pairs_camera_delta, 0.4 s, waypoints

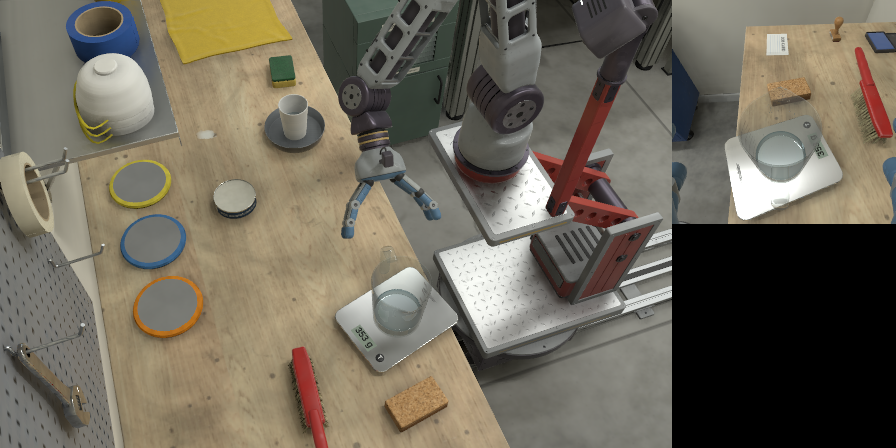R 105 4 1308, 20 98 3, -96 20 -18, 126, tips 18 -85 140, 18 85 140, -18 85 140, -18 -85 140. Camera 1318, 0 -58 -81

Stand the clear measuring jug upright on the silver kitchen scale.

done
